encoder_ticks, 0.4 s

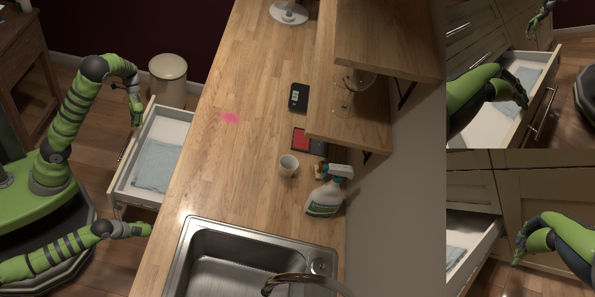R joints -10 99 76 78 71 -44 -119, 471 439 573, -34 43 -83, 71 70 7, 33, tips 15 17 147, 23 65 144, 6 64 144. L joints 73 9 -51 116 46 82 -141, -20 605 634, 7 -20 -98, -100 -7 -6, 0, tips 15 -35 146, 24 -46 145, 6 -45 143. Torso joints 123. Camera 1200 160 2098, -48 40 -79, 54 84 10
1938,3175,2909,2936,2855,1547,691,33,15,17,147,23,65,144,6,64,144,2873,2150,1468,3365,2572,2979,445,0,15,-35,146,24,-46,145,6,-45,143,123

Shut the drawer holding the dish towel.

1939,3176,2908,2936,2854,1548,691,33,15,16,147,23,65,144,6,64,144,2951,2214,1452,3461,2582,2956,275,0,15,-37,146,22,-42,143,6,-44,143,123
